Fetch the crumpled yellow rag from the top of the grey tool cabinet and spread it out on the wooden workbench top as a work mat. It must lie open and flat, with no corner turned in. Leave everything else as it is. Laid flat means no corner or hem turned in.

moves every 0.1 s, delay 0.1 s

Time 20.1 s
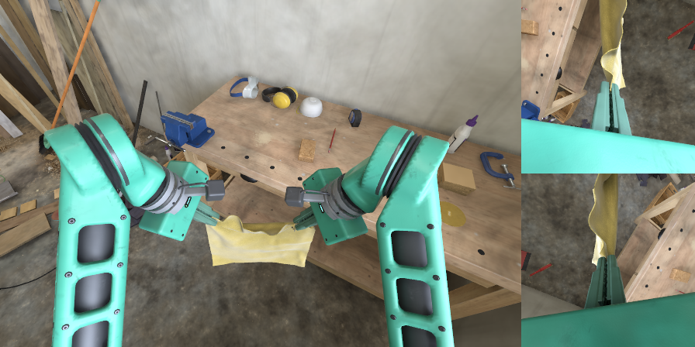C550 R517608307462591517472471592002e553604219 L479603307538591518472530409002e446602219 E500550

B538526481
B542529479
B546531477
B549532475
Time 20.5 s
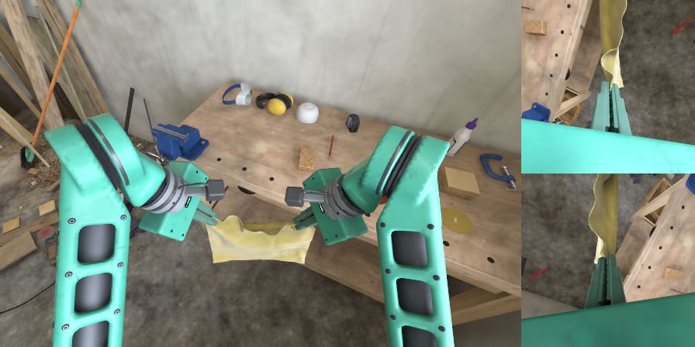C550 R517608307462591517472471592002e554604218 L479603308538591518472530409002e447602218 E500550

B552534474
B555537472
B557539471
B559540470
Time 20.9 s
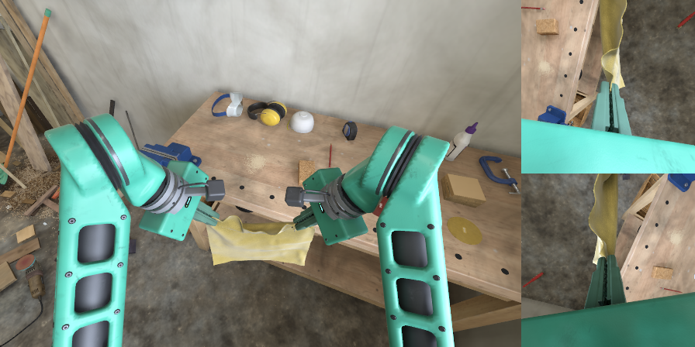C550 R517608307462591517472471592002e554604217 L479603308538591518471530409002e447602217 E500550

B561540470
B562541469
B562541469
B562541469
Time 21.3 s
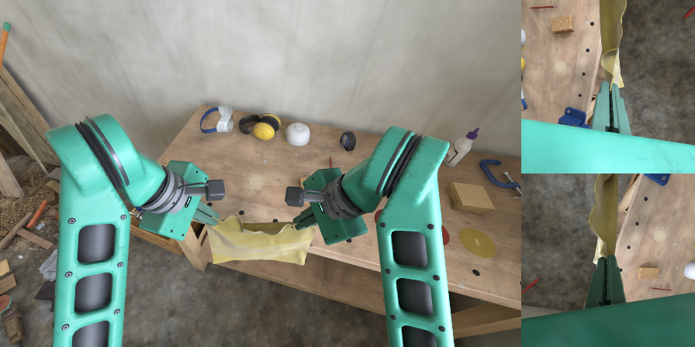C549 R517608307462591517472471592002e555604217 L479603308538591518471530409002e447602217 E500550

B561541469
B561541469
B560540469
B558538471
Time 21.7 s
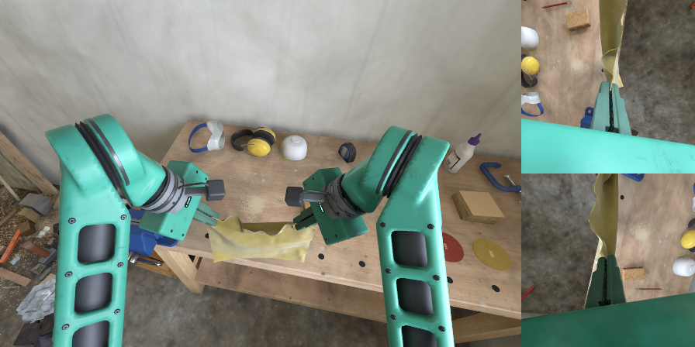C550 R517608307462591517472471592002e555604217 L479603308538591518471530409002e447602217 E500550

B555536472
B552535474
B549534475
B546531477
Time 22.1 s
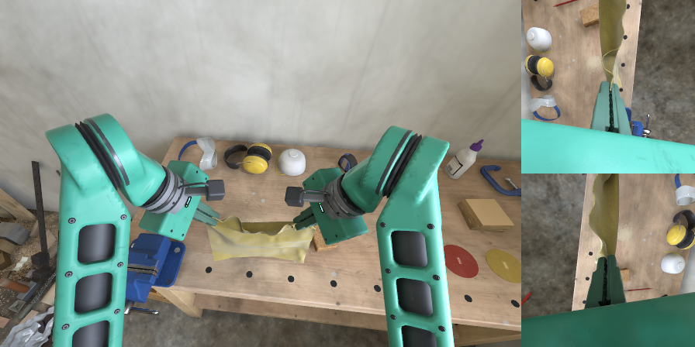C550 R517608307462591517472471592002e554604218 L479603308538591518471530409002e447602218 E500550

B542528479
B538525481
B533523483
B528520485
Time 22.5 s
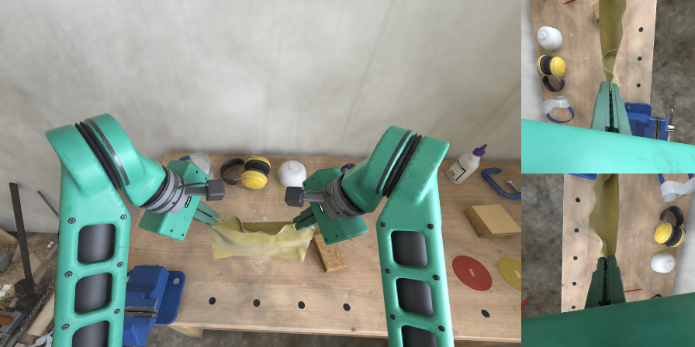C549 R517608307462591517472471592002e554604218 L479603308538591518471530409002e446602219 E500550

B523516488
B519513491
B513509493
B508505496
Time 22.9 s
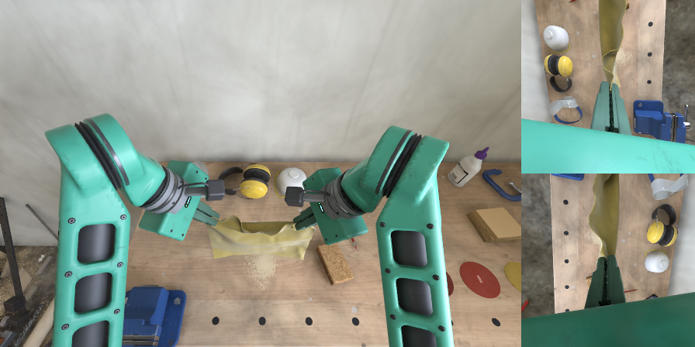C549 R517608308462591517472471592002e553604219 L479603308538591518471530409002e446602220 E500550

hold
hold
hold
hold
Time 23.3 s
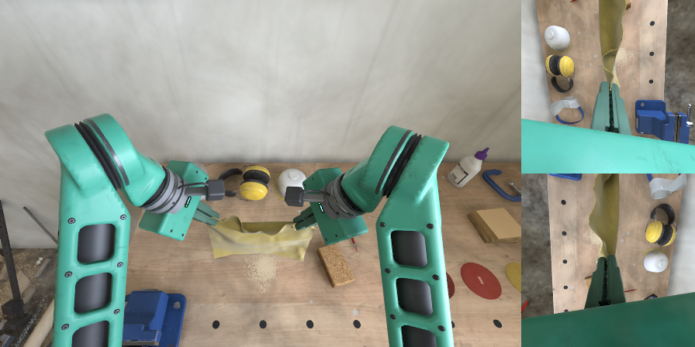C550 R517608307462591517472471592002e553604220 L479603308538591518472530409002e445602221 E500550

hold
hold
hold
hold
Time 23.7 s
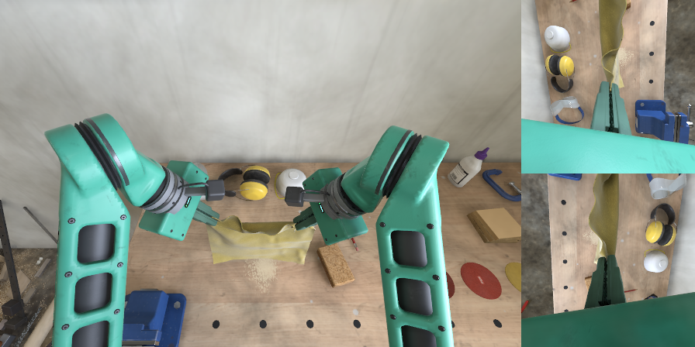C550 R517608307462591517472471592002e553604220 L479603308538591518472530409002e445602221 E500550

hold
hold
hold
hold
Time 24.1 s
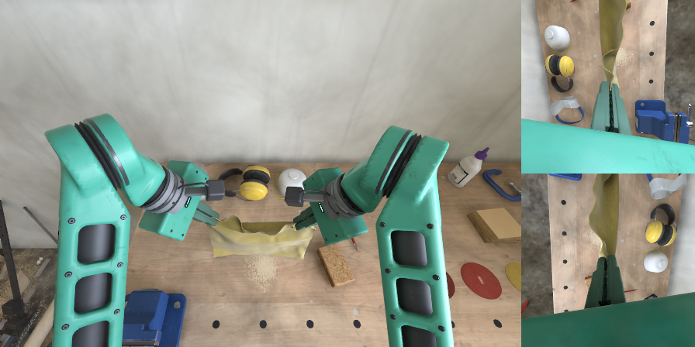C550 R517608307462591517472471592002e553604220 L479603308538591518472530409002e445602221 E500550

hold
hold
hold
hold
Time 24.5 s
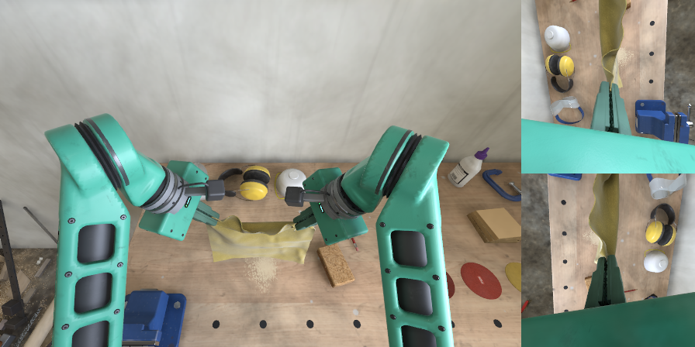C550 R517608307462591517472471592002e553604220 L479603308538591518472530409002e445602221 E500550

hold
hold
R500503507 L500503507
R500507516500501499500 L500507516500499501500
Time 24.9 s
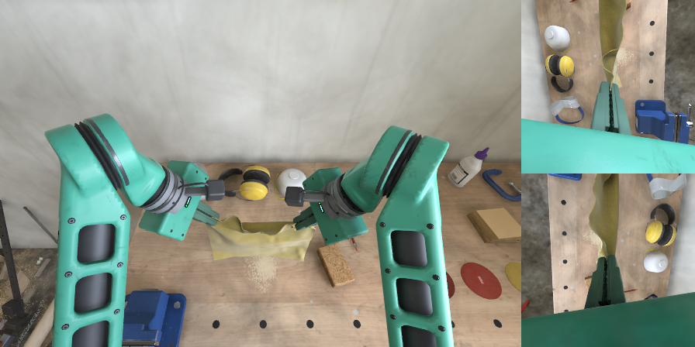C550 R517608308462591517472471592002e553604220 L479603308538591518472530409002e445602221 E500550

R501512531501502498500 L499513530500498502500
R501516541501503497500 L500517541501498503500
R502520548501503497500 L500521548501498503500
R502521551501503497500 L499522551501497503500
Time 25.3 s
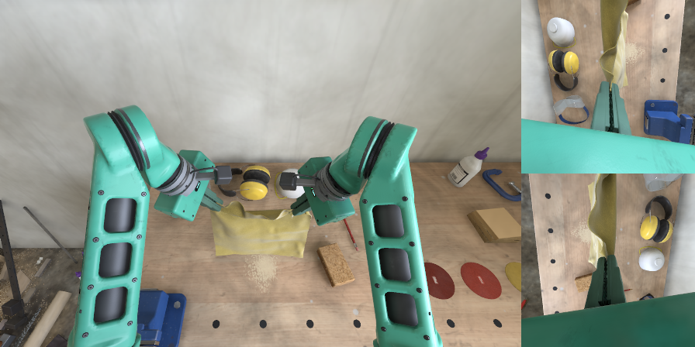C550 R517613321465592517473472592002e552603227 L479609321535592518472528408002e446601229 E500550

R502522552502503497500 L499523552501496503500
R501521552502503497500 L499522552502497503500
R501521552502503497500 L499522551502497503500
R502521550502503497500 L499523549502497503500
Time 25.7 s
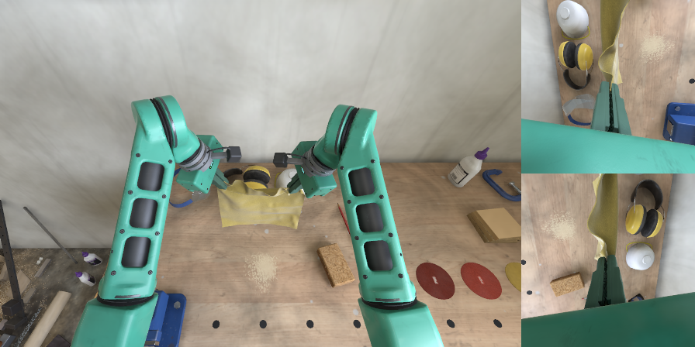C550 R518622342470593519475473593002e550597240 L479618342530593520475528407002e448597241 E500550

R502522538501501497500 L499523538503498502500
R502524522501499496500 L499525522504500502500
R502526500500496495500 L499529499505502502500
R502529482499493494500 L499531481506503502500
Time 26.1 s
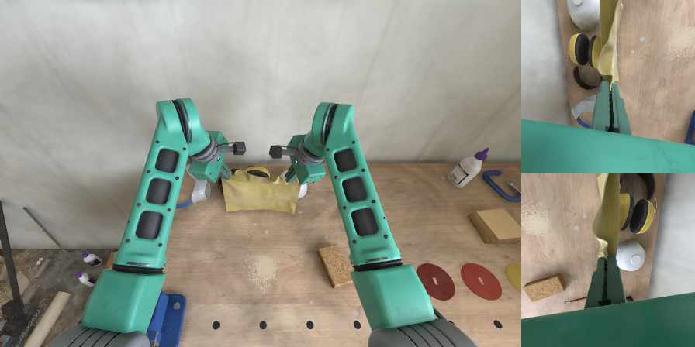C549 R519632355475595520474474593002e548589250 L478628355527594523475530408002e449591249 E500550

R502528471498491494500 L499531470507504502500
R502529467497491494500 L499530467507505502500
R502527468497490494500 L499530467506506502500
R502527468496490494500 L499529467506506502500
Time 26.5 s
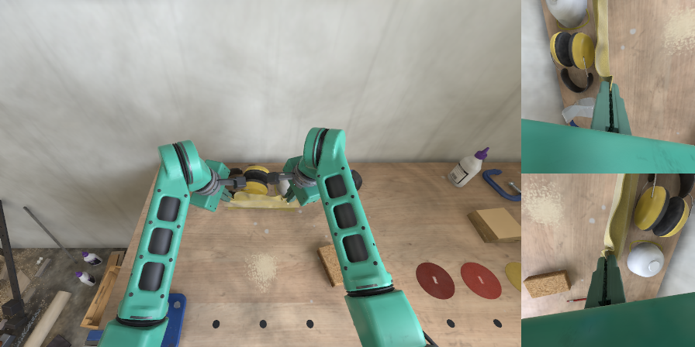C550 R519643344480597514461479589002e548598244 L478640343526592531469538413002e448608236 E500550

R502527468496490494500 L499530466507506502500
R502528467497490494500 L499530466507506502500
R502528467497490493500 L499530466506505502500
R502528467497490493500e499514478 L499529467507505502500
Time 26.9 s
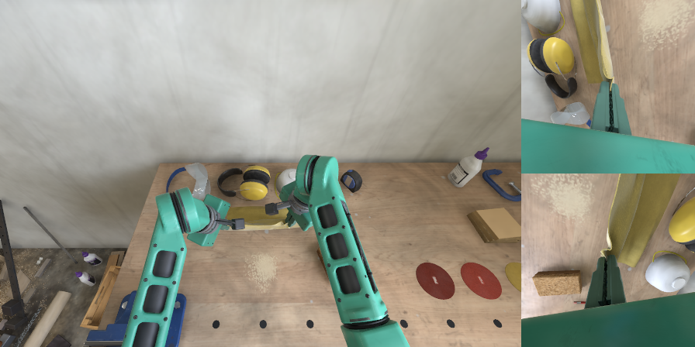C550 R520654330487599508446486583002e547606235 L478652329526589537461545420002e446621218 E500550

R502527468497490494500e499512477 L499530467507505502500
R502528467497491494500 L499530467507505502500
R502525470497492495500 L500527469506505501500
R501521474497493495500 L499523473505504501500e494513464
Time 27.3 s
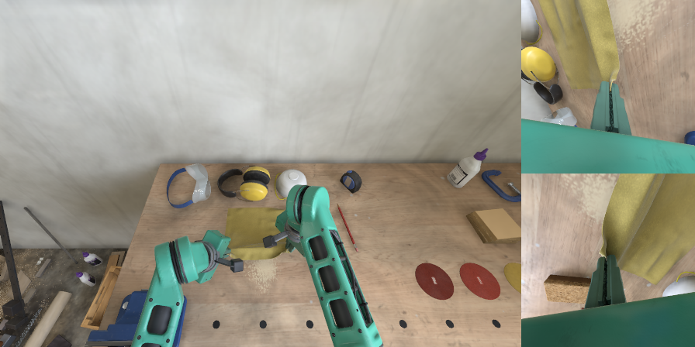C550 R521667317495600503435495576002e547613225 L477665316526586544454551427002e444630199 E500550

R501518477498494496500 L499519475504503501500
R501518476499496497500 L500517475502502501500
R501516474 L500513475
R501514476 L500511476
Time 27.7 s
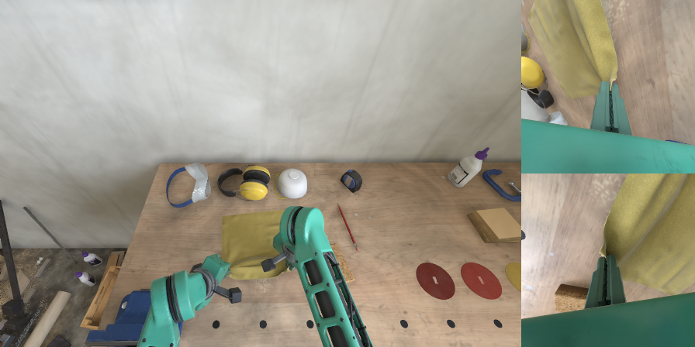C550 R521673307500600500429500571002e548617217 L477672305527584547451554432002e441632185 E500550

R501510481e504504482 L500509481
R500508487 L500506487
R500505492 L500503493
Le499513497
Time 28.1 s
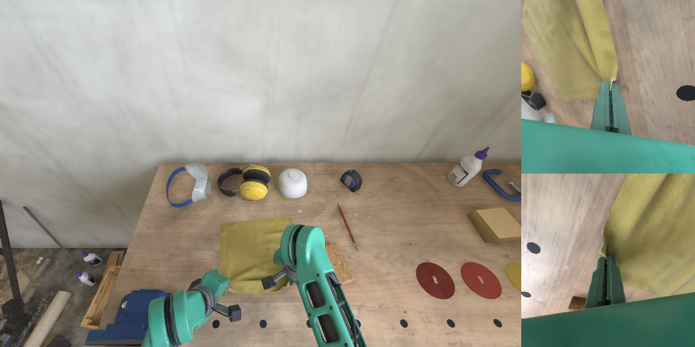C550 R521677299500600500430500571002e550620210 L477675298527584547451554432002e439633177 E500550

Le500513499
L499500500501500500500
hold
hold
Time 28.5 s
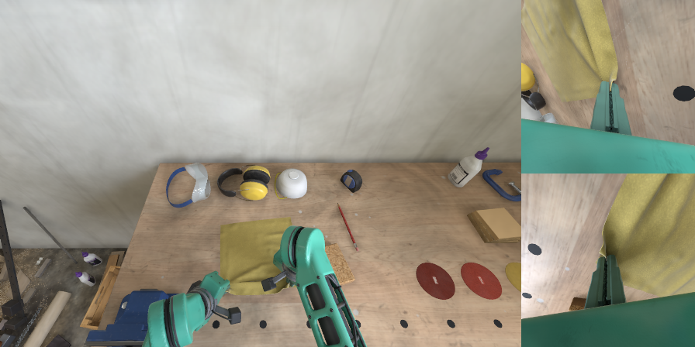C550 R521677299500600500430500571002e550620209 L477675297527584547451554432002e439634176 E500550

hold
hold
R500502500 L500500500
R499505501
R499506501
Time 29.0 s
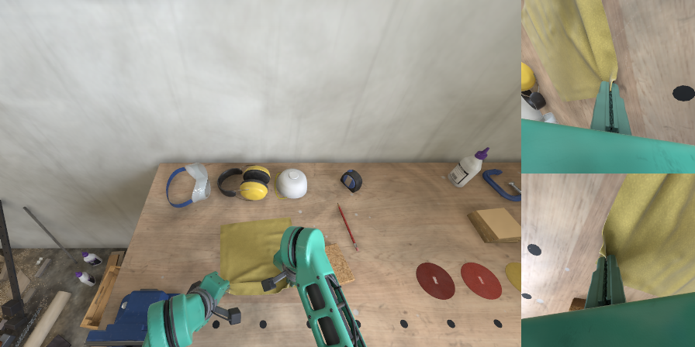C550 R521678299500600500430500571002e550620209 L477675297527584547451554432002e439634176 E500550

R499506502
R499506501
R500500500
R501500498
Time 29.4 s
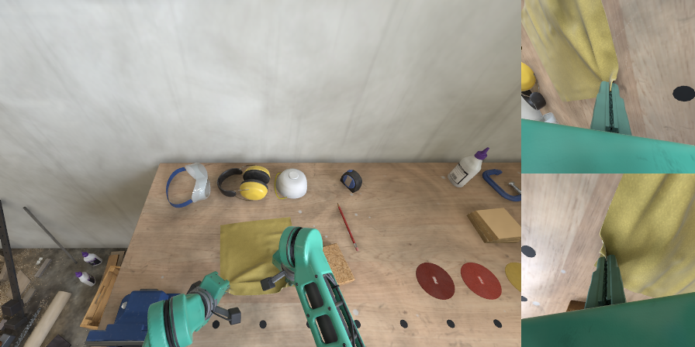C549 R521679300500600500429500571002e549620209 L477675297527584547451554432002e439635176 E500550

hold
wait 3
R500502499
R501502499500500500533
R503502497
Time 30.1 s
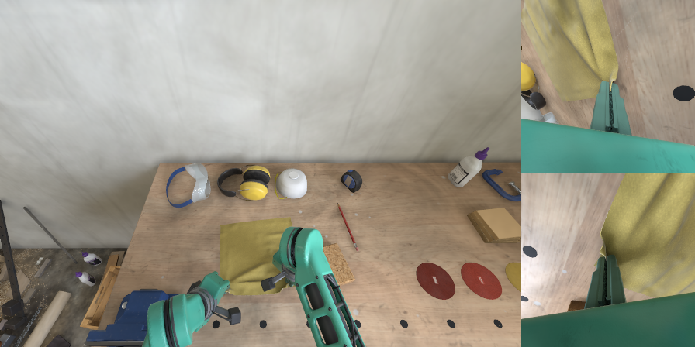C550 R521679299500600500430500571002e550621209 L477675297527584547451554432002e439635176 E500550

R505501494 L500500500500500500516
R506499493
R506499493
hold
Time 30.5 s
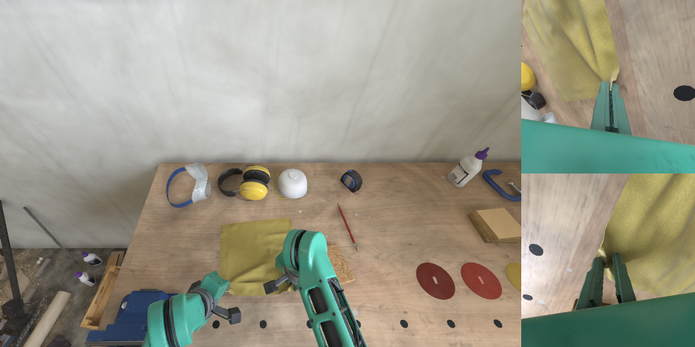C550 R523678298500600501430499571021e550621207 L477675298527584547451554432002e439635176 E500550

R502502497
hold
hold
hold
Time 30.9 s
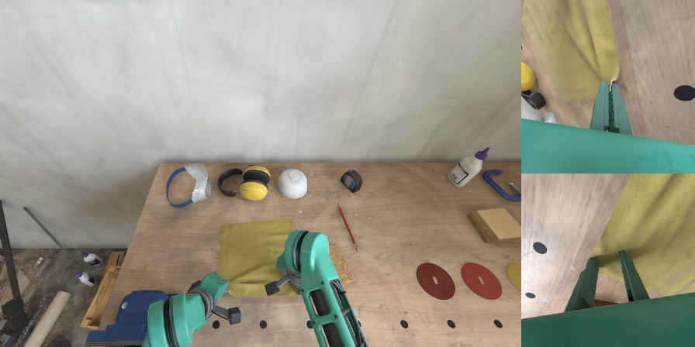C549 R523678297500600501429500571034e551621206 L477675298527584547451554432005e439635176 E500550

hold
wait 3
R501501498
R501498498 L500500499
R501493499 L499499498
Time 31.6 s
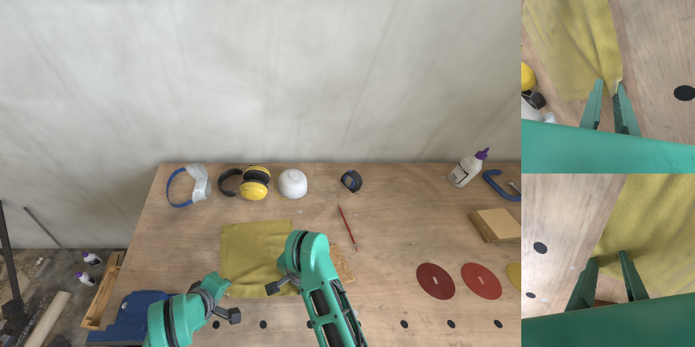C549 R523678297500600500429500571035e551621206 L477675298527584547451554432018e439635176 E500550

R500488500 L497496496
R500485501 L493492494
R500485500 L491488491
R501483500 L490485490498500500500
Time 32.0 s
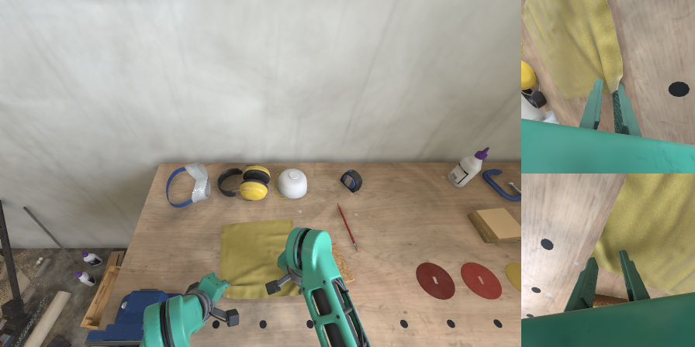C550 R524674297500600500430500571035e551620206 L476673296527584548451555432018e439634174 E500550

R502480500500502501500 L490480492496499501504
R505472500502505504500 L491471495493499502500
R508465499503508505500 L492463498489499503507
R511460497504509506500 L493456500486498504500
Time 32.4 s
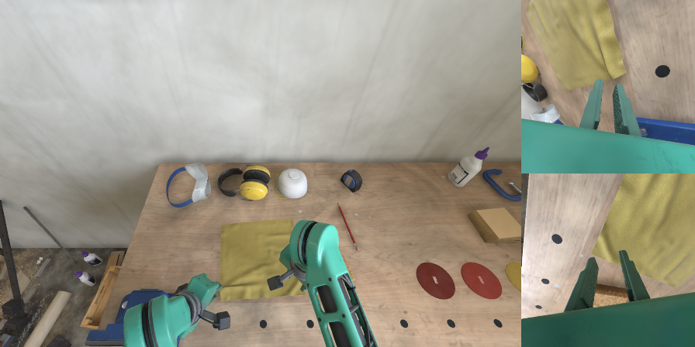C550 R524665297498600501432497573035e551618206 L471665293526586543451550429018e439633175 E500550

R511457498504510507500 L494452502484497505509
R511457498504511508500 L495452502483497505500
R511460498504510507500 L495455502484498504500
R509470499503507505500 L497465502488498503500
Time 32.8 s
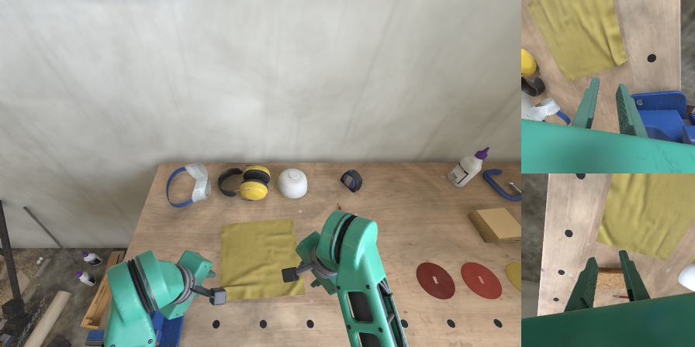C550 R529648296488599509444486582035e554617203 L469646293519595526451532419028e442628193 E500550

R505480499501505503500 L498475501492499502500
R502491499 L500488500
R501497499500501501500 L499496500498500500500
hold
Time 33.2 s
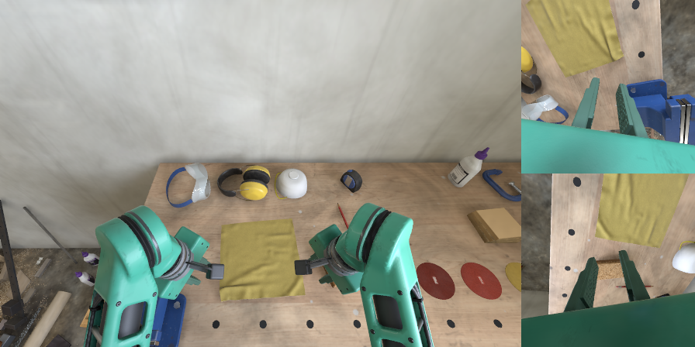C549 R531638295484598513451481585035e555615202 L468635293516598514451520415028e444620203 E500550

R500500500 L500500500
hold
L501504500500498501500
L501511500499495501500e501502498
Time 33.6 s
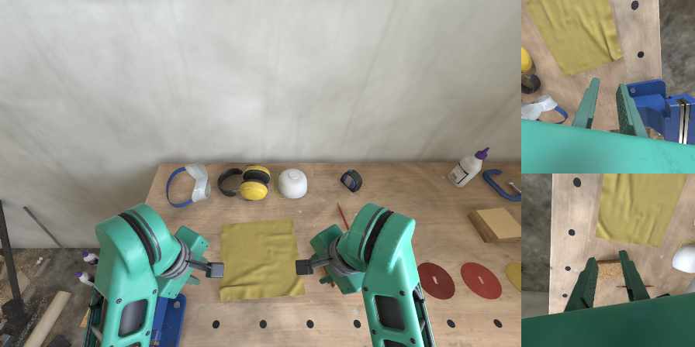C550 R531638295484598513451481585035e555615202 L468635293516598513451520415028e444620203 E500550

L503522500497490502496e501504496
L505533501496485503500e502508495
L507542501495481504492
L508543501495478504500
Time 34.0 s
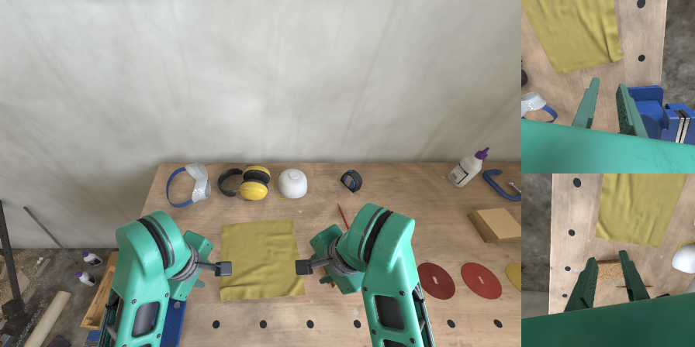C550 R531638295484598513451481585035e555615202 L469644293512599512463515408028e445621202 E500550

L509543502494477505500
L509541501493475504500
L509536501494477503500
L506532500495482502500
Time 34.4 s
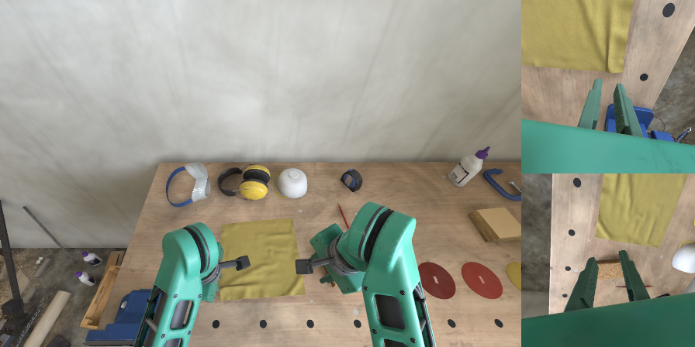C550 R531638295484598513451481585035e555615202 L472661294503600505494505400020e446625204 E500550

L504528500497488502500
L502523500
L501517500500498500500
L500512500
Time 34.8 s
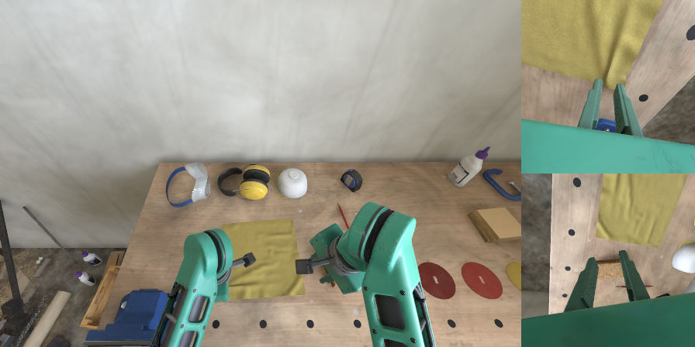C550 R531638295484598513451481585035e555615202 L474673294499600500512500401020e448628205 E500550

L500506501
L500502501
L500500500
hold
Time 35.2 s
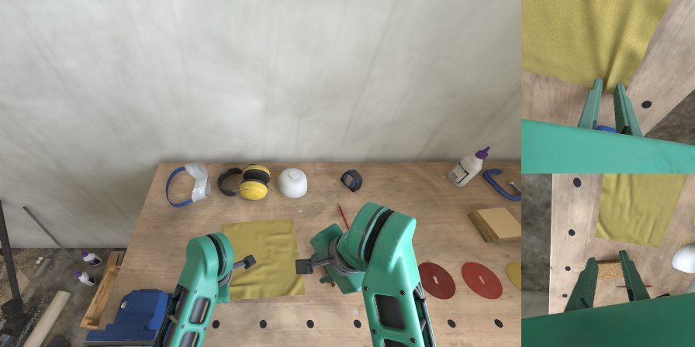C550 R531638295484598513451481585035e555615202 L474676294500600500513500401020e447628205 E500550

hold
L500500500
L500502500
L500505500
L500506500
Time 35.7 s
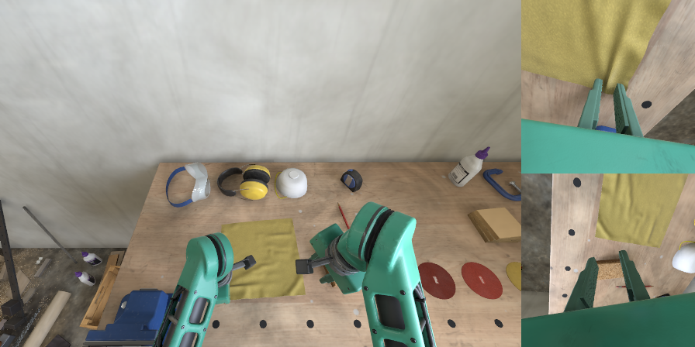C550 R531638295484598513451481585035e555615202 L474676294500600500513500401020e447629205 E500550

L500506500
L500506500
L500508499
L500500499
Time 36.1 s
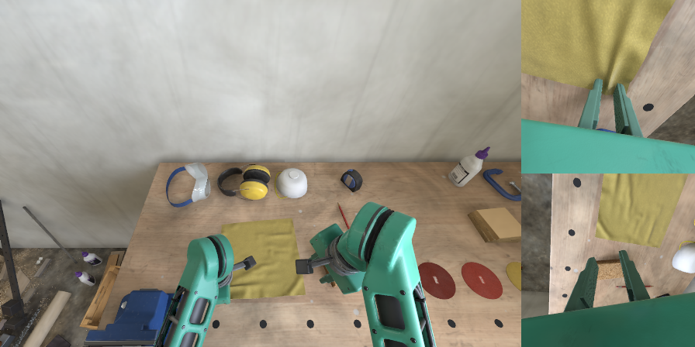C550 R531638295484598513451481585035e555615202 L474678294500600500513500401020e447629205 E500550

hold
hold
hold
hold
hold
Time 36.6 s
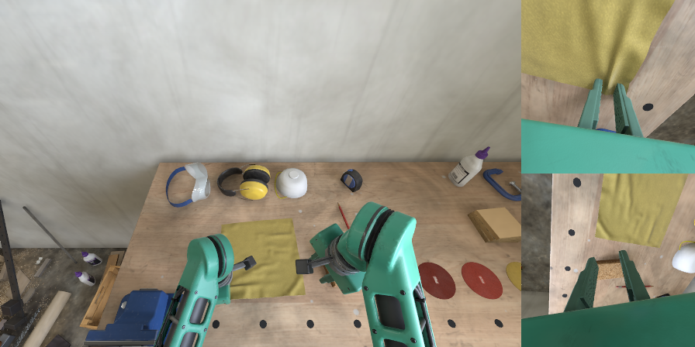C550 R531638295484598513451481585035e555615202 L474678294500600500513500401020e447629205 E500550

L500502500
L500502499500500500516
L500502498
L500502496
L500501495
L500502495
L500503496
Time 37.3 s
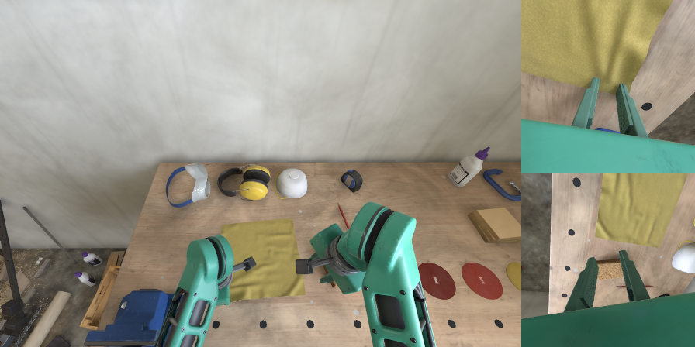C549 R531638295484598513451481585035e555615202 L474677294500600501513501401032e447629204 E500550

hold
hold
L500500497
L500495497
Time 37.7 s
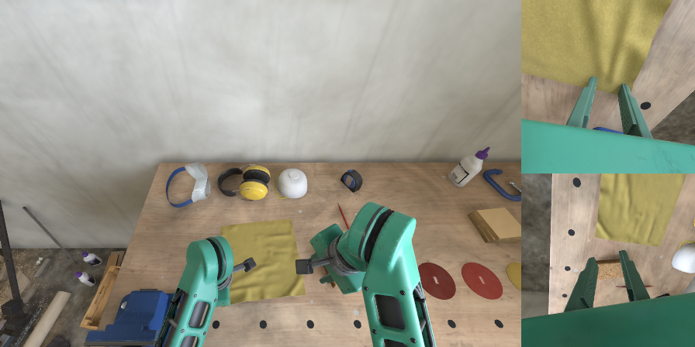C549 R531638295484598513451481585035e555615202 L475677293500600500513500401035e447629204 E500550

L499486498
L498476501501500499500
L494467502501500496500
L489462501501500494500
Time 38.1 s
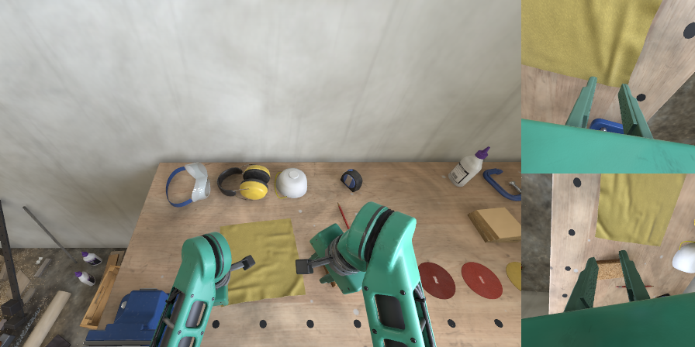C550 R531638295484598513451481585035e555615202 L474670293501600501513501401036e447628204 E500550

L485458500502500493500
L483455500503500492500
L483455501503500492500
L484458501502500492500
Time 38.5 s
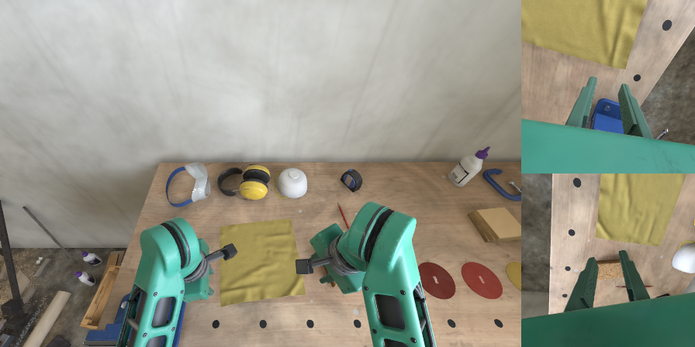C550 R531638295484598513451481585035e555615202 L468652293512599505513503401036e445625203 E500550

L488468501501501494500
L491479500501501496500
L496490500
L499497500
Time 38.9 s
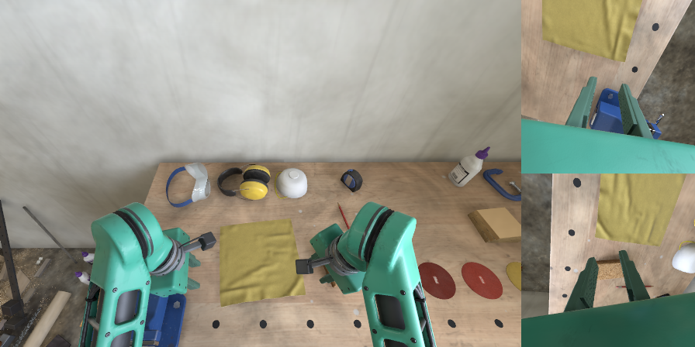C550 R531638295484598513451481585035e555615202 L463640293519598507512505401036e443621205 E500550

hold
hold
hold
hold
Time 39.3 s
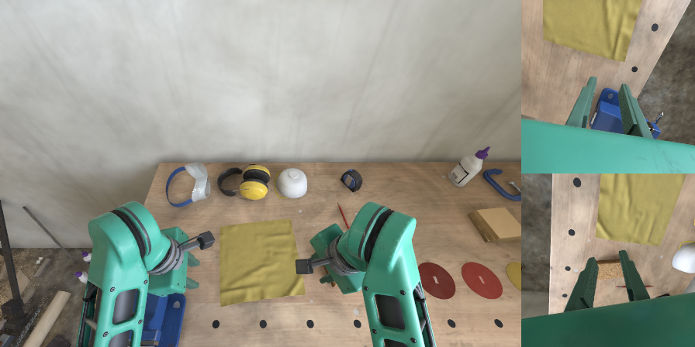C550 R531638295484598513451481585035e555615202 L463640293519598507512504401036e443621205 E500550

hold
hold
hold
hold
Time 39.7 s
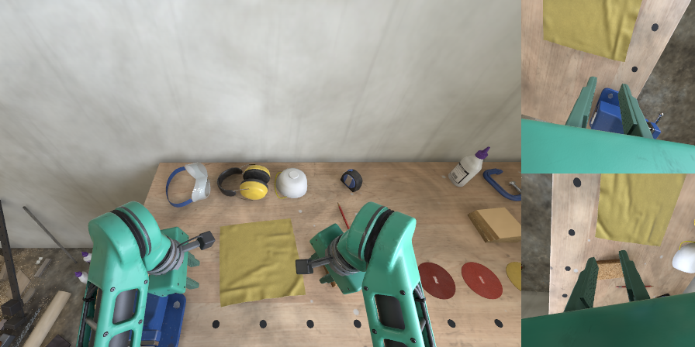C550 R531638295484598513451481585035e555615202 L463640293519598507512504401036e443621205 E500550

hold
